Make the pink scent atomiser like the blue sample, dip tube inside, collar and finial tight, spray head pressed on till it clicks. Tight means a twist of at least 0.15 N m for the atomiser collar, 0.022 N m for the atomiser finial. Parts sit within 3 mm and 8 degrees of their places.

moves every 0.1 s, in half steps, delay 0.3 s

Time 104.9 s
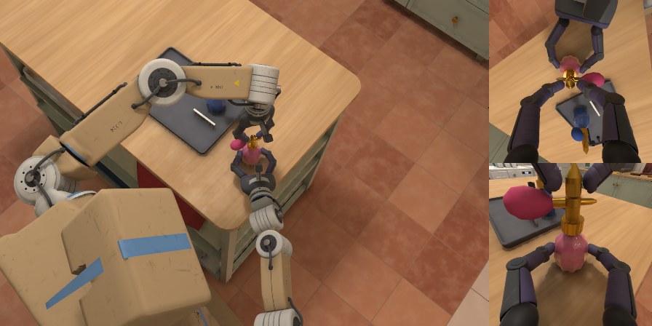C566 R526816398488534593599501513046t500469645i500532646e537784276 L526792400499600499407499463016t500516646i500484647e475711386

L498498497500516500500t500494497i500509496
L498498497500528500500t500491495i500515493
L498498497500558500500t500490495i500515493e501488493
L496498497500590500500t500490496i500515494
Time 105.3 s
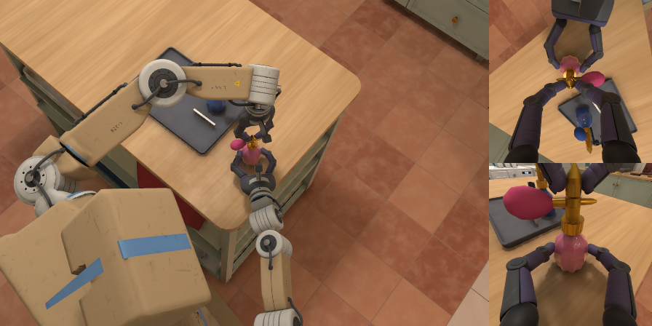C566 R526816398488534593599501513046t500469645i500532646e537784276 L526793400499600499405499469011t500514646i500487647e475711385

L496496497500602500500
L498496497501604497500e501496497
L496496497501604497500e501504502
L496496497499604498500
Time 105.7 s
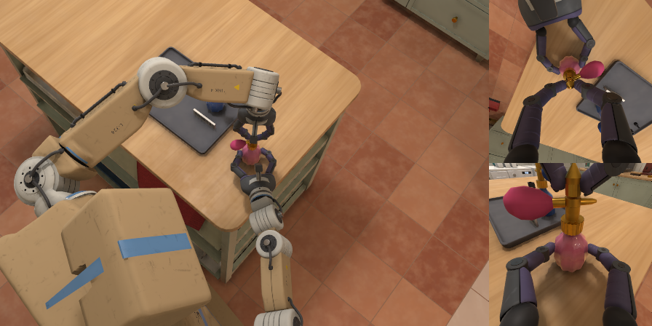C566 R526816398488534593599501513046t500469645i500532646e537784276 L526793400499600499400499509009t500513645i500487646e475708384

L498498497499604498500e505504497
L497498495500604500500
L496496497500602500500e503508498
L496496497501604497500
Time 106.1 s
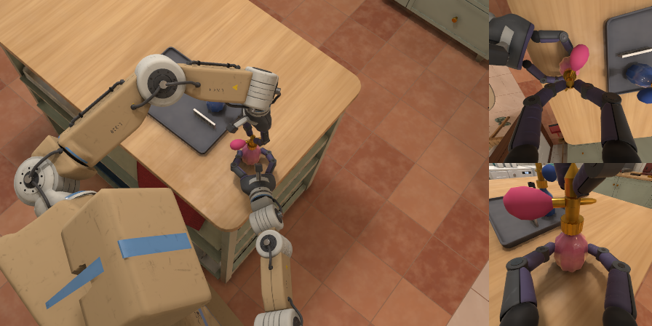C566 R526816398488534593599501513046t500469645i500532646e537784276 L526793400500600499444501583009t500513645i500487646e474707384

L496498497499604498500e501508502
L496496497500606500500
L498498497499604498500e505506497
L498498497501604497500
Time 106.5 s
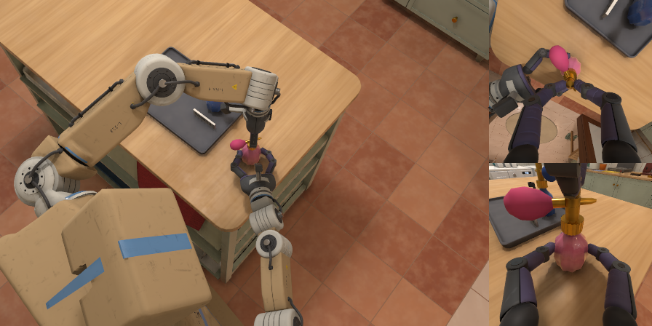C566 R526815398488534593599501513046t500469645i500532646e537784276 L526793400500600499518501598009t500513645i500487646e474707385

L496496497501606497500e504508500
L496496497500602500500
L497498499499604498500e507506496
L498496497501602497500e504508500
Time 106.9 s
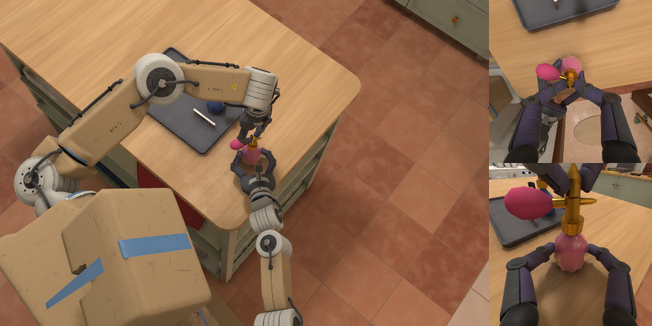C566 R526815398488534593599501513046t500469645i500532646e537784276 L526793400500600499583500556009t500513645i500487646e473706385

L496496497501604497500
L496498497500606500500e506504494
L498496497500604500500e508508493
L499496498499602498500e507510496
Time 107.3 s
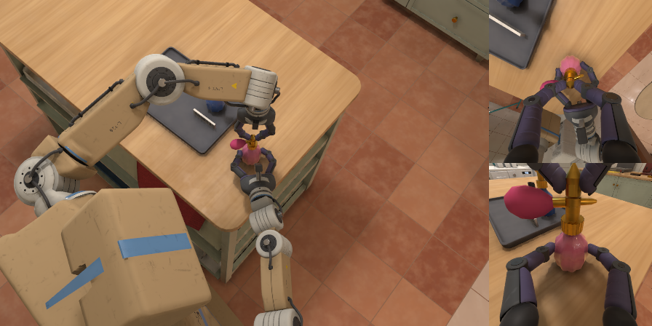C566 R526816398488534593599501513046t500469645i500532646e537784276 L526793400500600499598499482009t500513645i500487646e474707385

L499496498499604498500
L496498497501606497500
L498496497501602497500
L498496497500594500500
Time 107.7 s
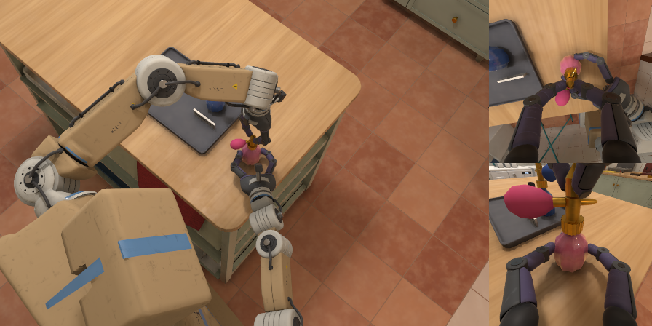C566 R526815398488534593599501513046t500469645i500532646e537784276 L526793400500600498556498417009t500513645i500487646e474707385

L499496498500562500500
Li500516493
hold
L496496497500500500500
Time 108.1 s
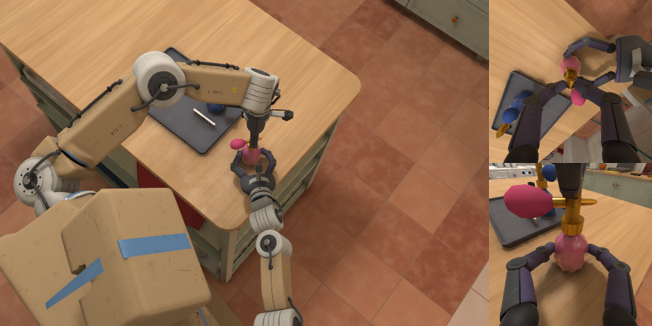C566 R526816398488534593599501513046t500469645i500532646e537784276 L526793400499600498488498401009t500513645i500487646e474704383

hold
Lt500493497i500512495
L498496497500496500500t500498499i500504498
L498496497502490499500t500501500i500499500
L498496497502480499500t500503500i500497500
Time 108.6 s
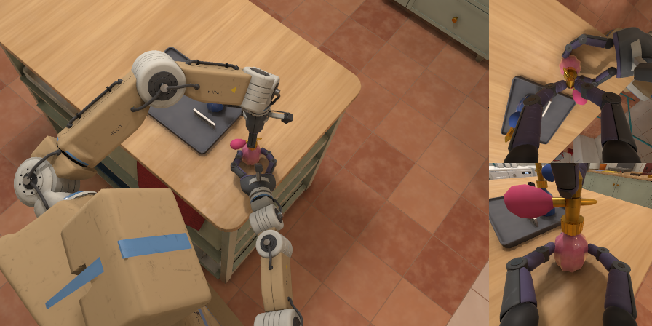C566 R526816398488534593599501513046t500469645i500532646e537784276 L526793400499600498484498401009t500513645i500487646e474703383

L498498497500468500500t500503500i500496500
L499498498501438502500
L499498498501410502500
L498498497501400502500t500501500
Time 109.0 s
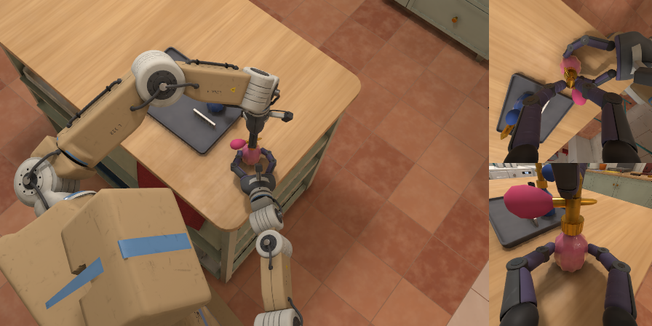C566 R526816398488534593599501513046t500469645i500532646e537784276 L526793400500600499492499400013t500515646i500485647e474703383

L496498497501398502500i500499500
L497498495501396502500t500501500
L498498497501396502500
L498498497499396503500
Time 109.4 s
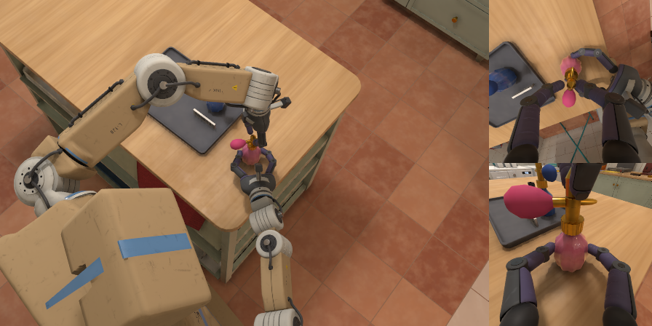C566 R526816398488534593599501513046t500469645i500532646e537784276 L526793400499600499549499413018t500517646i500483647e474706384

L498498497499396503500e509510492
L498496497502396503500
L497496495502396503500e507500492
L497498495501398502500
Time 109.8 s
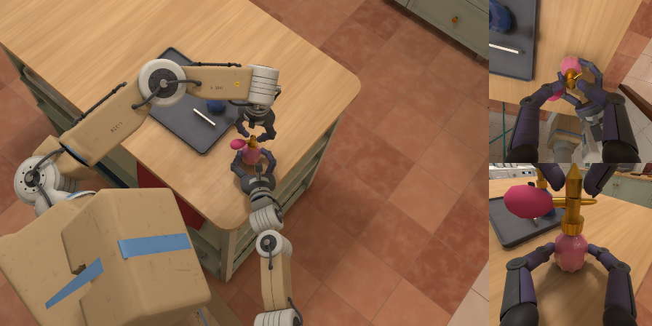C566 R526816398488534593599501513046t500469645i500532646e537784276 L526793400499600498596500473020t500518646i500482647e475711385

L495498496501398502500e505506497
L496498497501396502500e506502494
L498498497501396502500e504502495
Rt500516496i500475492 L497498495501398502500e506504494
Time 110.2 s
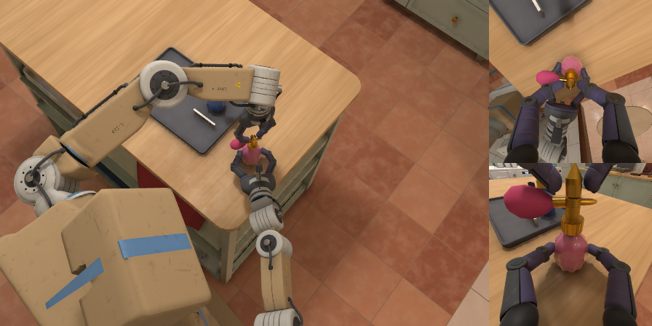C566 R526816398488534593599501513046t500469645i500532646e537784276 L526793400499600498587502549020t500518646i500482647e475711385

L496496497501398502500e506502494
L498496497501396502500
L498498497501396502500e506504494
L495500496499396503500
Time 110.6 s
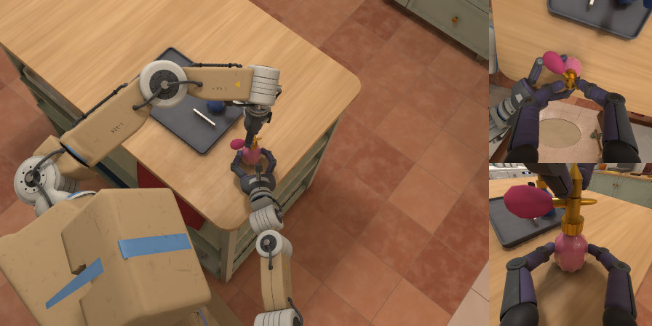C566 R526816398488534593599501513046t500469645i500532646e537784276 L526793400499600498536502593020t500518646i500482647e475711385

L495496496501394502500e506502494
L496498497501394502500e503498496
L496498497501398502500e503498496
L498496497501398502500
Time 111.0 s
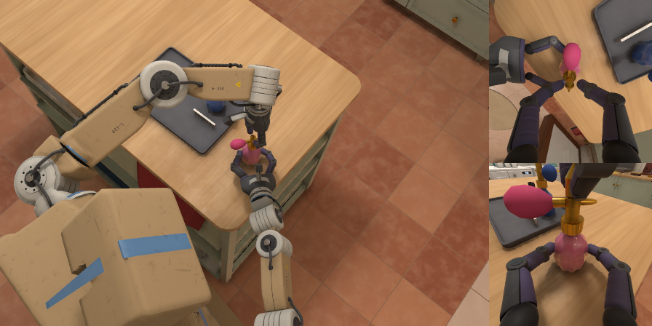C566 R526816398488534593599501513046t500469646i500532646e537784276 L526793400499600498452501588020t500518646i500482647e475711385

L498496497501396502500e505508497
L497498495501394502500e502504499
L496498497501402502500e503498496
L496498497501442502500
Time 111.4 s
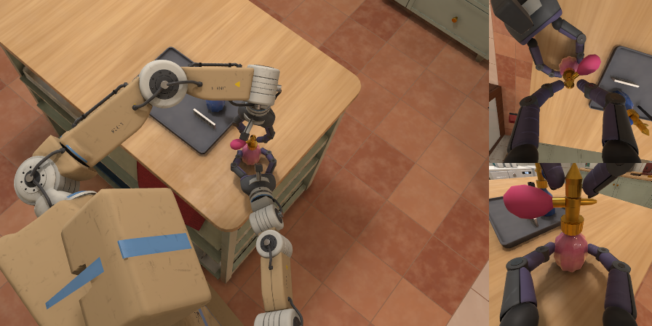C566 R526816398488534593599501513046t500469646i500532646e537784276 L526793400499600498404500528020t500518646i500482647e475711385

L498496497500478500500
hold
hold
hold
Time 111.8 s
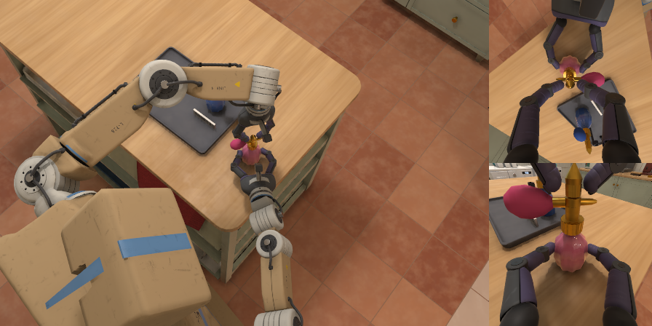C566 R526816398488534593599501513046t500469646i500532646e537784276 L526793400499600498406498466020t500518646i500482647e475710385

hold
L495498496500502500500t500496500i500505500
L495500496500504500500
L498500497500506500500t500496500i500505500
L498498497500510500500t500496501i500501500
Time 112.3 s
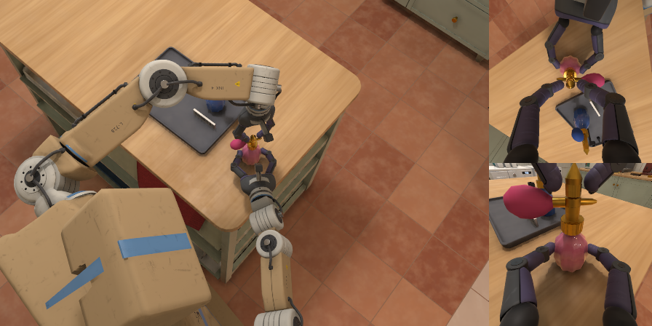C566 R526816398488534593599501513046t500469646i500532646e537784276 L526793400499600498407498463020t500518646i500482647e475710385

L498498497500516500500t500501500i500502499
L496498497500528500500t500496498i500508497
L496498497501560497500t500492496i500514494
L497498495501588497500t500490495i500517493
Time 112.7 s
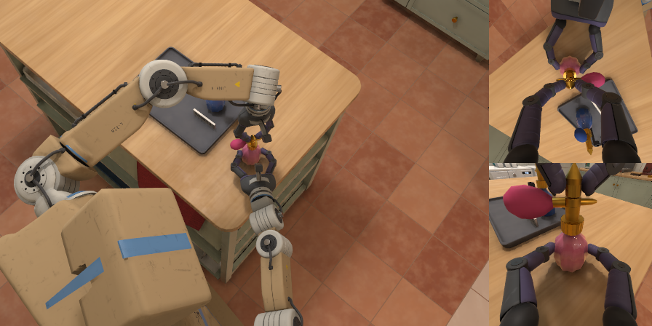C566 R526816398488534593599501513046t500469646i500532646e537784276 L526793400499600498405498469012t500514647i500485647e475710385

L495498496499602498500t500490496i500515494
L496496497499604498500e503496494
L496496497499604498500i500515494e505508497
L498496497499602498500
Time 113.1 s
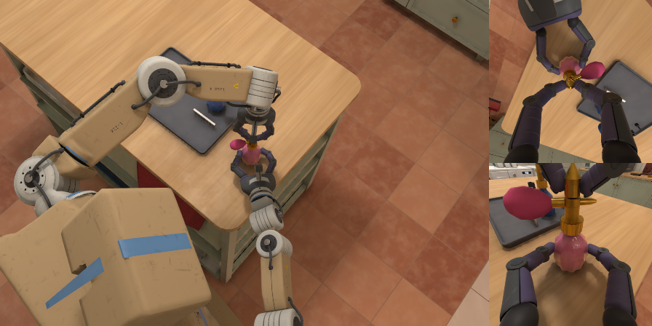C566 R526815398488534593599501513046t500469646i500532646e537784276 L526793400499600498402500519009t500513645i500487646e474708385

L498498497499602498500e506504494
L496498497501606497500
L496498497501604497500e503504498
L496496497499602498500e506514499
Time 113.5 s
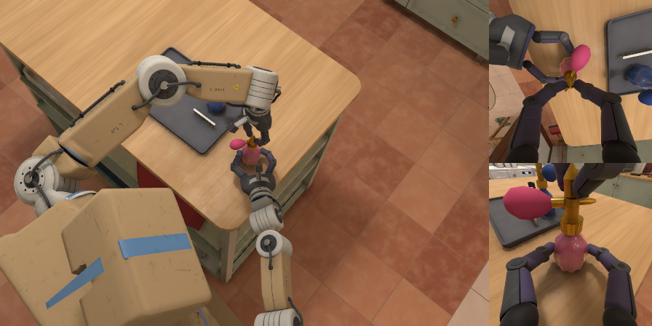C566 R526815398488534593599500513046t500468646i500532646e537784276 L526793400499600498444501583009t500513645i500487646e474707384

L496496497499604498500
L496498497499604498500e506504494
L498498497499604498500e505510497
L498498497501602497500
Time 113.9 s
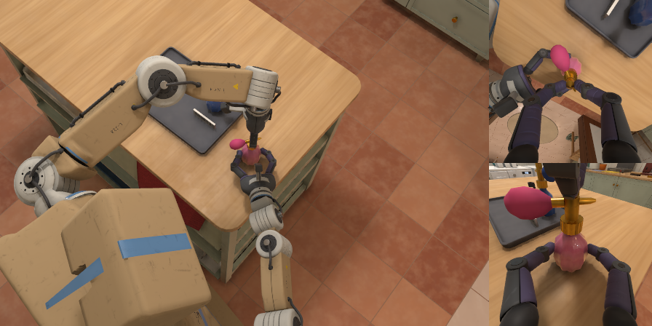C566 R526815398488534593599501513046t500468646i500532646e537784276 L526793400499600497518503598009t500513645i500487646e474708385

L496496497501606497500e505506497
L496496497499606498500
L497498499499604498500e504504495
L498496497501604497500e505506497
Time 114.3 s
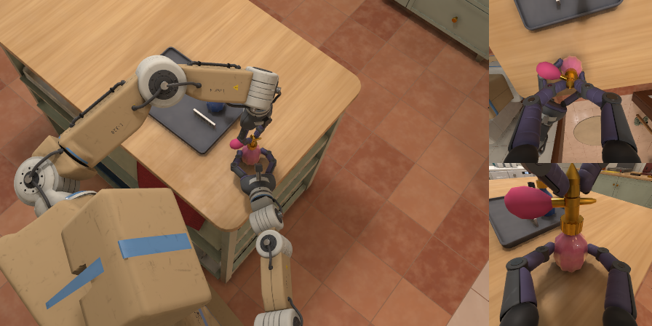C566 R526815398488534593599501513046t500468646i500532646e537784276 L526793400499600498582502557009t500513645i500487646e474707384

L498498497498604497500
L497498499498602497500e505504497
L496496497501604497500e505506497
L498498497501604497500e505506497
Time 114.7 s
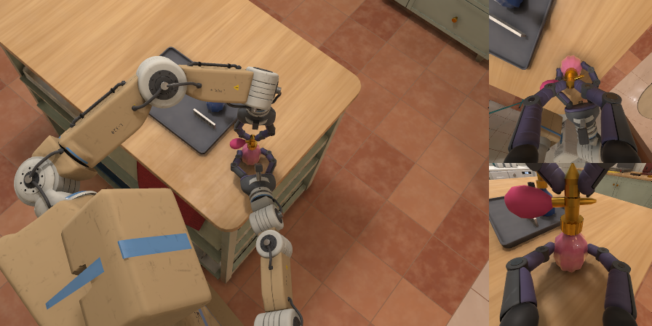C566 R526815398488534593599501513046t500468646i500532646e537784276 L526793400499600498598501481009t500513645i500487646e475708384

L498498497499602498500
L499496498499604498500
L499496498499604498500
L498496497498598497500
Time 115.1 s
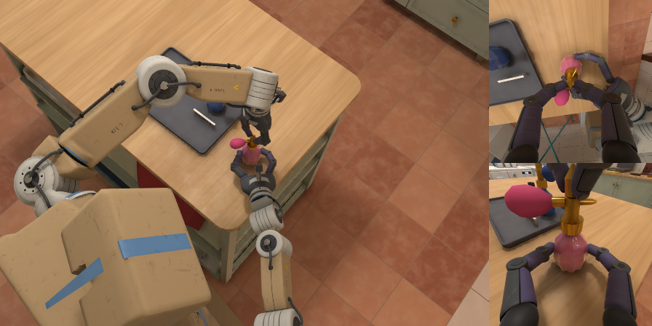C566 R526815398488534593599501513046t500468646i500532646e537784276 L526793400499600498557499418009t500513645i500487646e474707384

L498496497499560498500
L496496497499520498500
Lt500492496i500512495
Lt500495498i500507497
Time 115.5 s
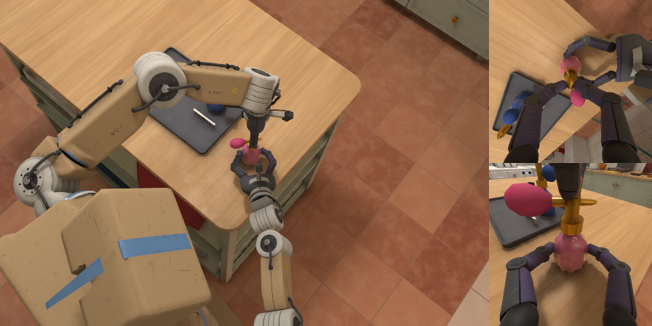C566 R526815398488534593599501513046t500468646i500532646e537784276 L526793400499600498493498400009t500513645i500487646e474704383

Lt500497499i500504499
L498496497500496500500t500499500i500502500
L498496497501490502500t500501500i500499500
L498498497501480502500t500503500i500498500
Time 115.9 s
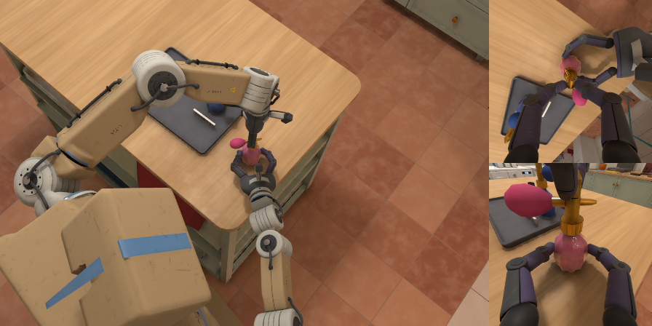C566 R526815398488534593599501513046t500468646i500532646e537784276 L526793400499600498484498401010t500514645i500487646e474703383

L498498497500466500500i500497499
L499498498501438502500
L499498498501410502500i500498500
L498498497501398502500t500501500e511530503
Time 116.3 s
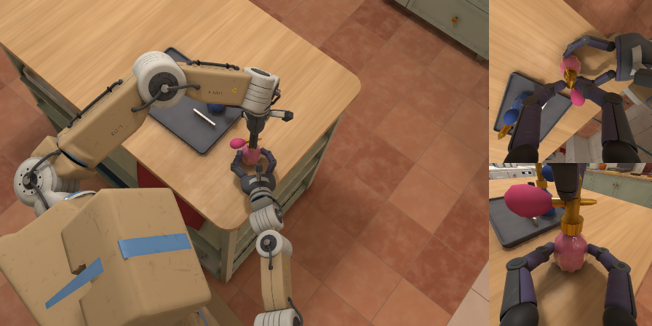C566 R526815398488534593599501513046t500468646i500532646e537784276 L526793400499600498495498400014t500516646i500485647e474703383

L496498497502398503500
L496498497502396503500t500501500i500499500
L497498495502396503500
L497498495501398502500e510518497
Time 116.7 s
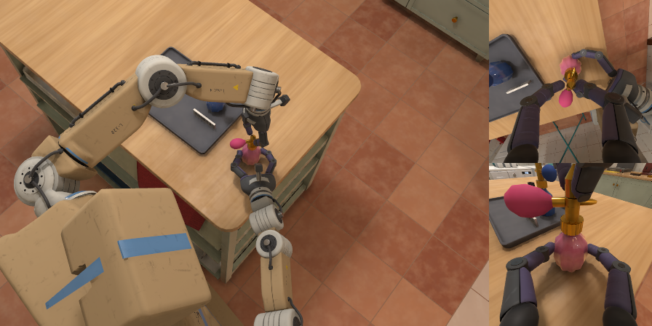C566 R526815398488534593599501513046t500469646i500532646e537784276 L526793400499600498549498413017t500517646i500483646e475707384

L498498497501396502500e505508497
L496498497500398504500e507500492
L495498496500398504500
L498496497502394503500e504504495
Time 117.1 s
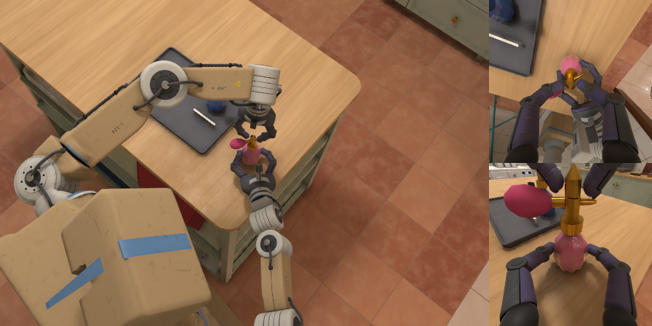C566 R526815398488534593599501513046t500468646i500532646e537784276 L526793400499600498596500473019t500518646i500482646e475711385

L496498497502396503500e503500496
L498496497501398502500
L498496497501396502500e503504498
L495498496502396503500
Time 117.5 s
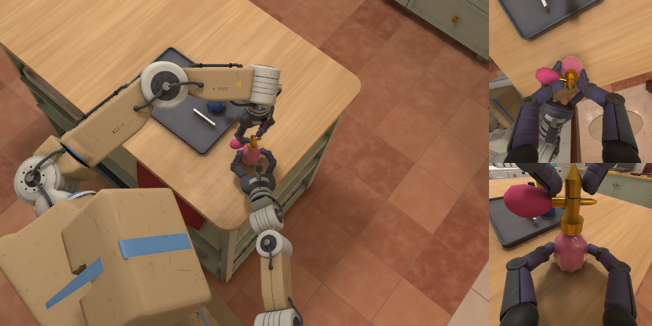C566 R526816398488534593599501513046t500468646i500532646e537784276 L526793400498600497582503557019t500518646i500482646e476711385

L495498496502396503500e504502495
L496500497499394503500e504502495
L496498497501396502500e503504498
L498496497501398502500e503504498
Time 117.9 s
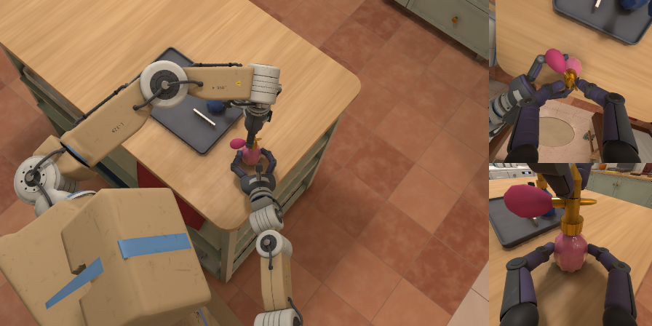C566 R526815398488534593599501513046t500468646i500532646e537784276 L526793400499600497518503598019t500518646i500482646e475711385

L497496495501396502500e503504498
L495498496501394502500e502502499
L496498497499396503500e504502495
L496498497499396503500e506504494
